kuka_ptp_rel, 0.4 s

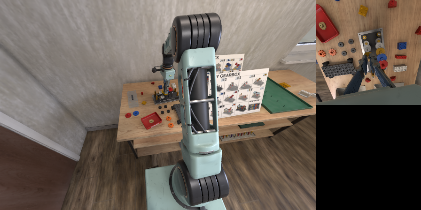R joints -3 34 -6 86 4 61 75, 580 -16 104, 0 0 -100, 98 18 0, 10. Torso joints 230. Base. Head -8 48. Camera -2 124 605, 66 -9 -74, -14 -99 0

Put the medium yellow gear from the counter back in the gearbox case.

PTP_REL {A1 0.02, A2 0.26, A3 0.01, A4 0.01, A5 0.03, A6 -0.26, A7 -0.02}
GRIP(0.0)
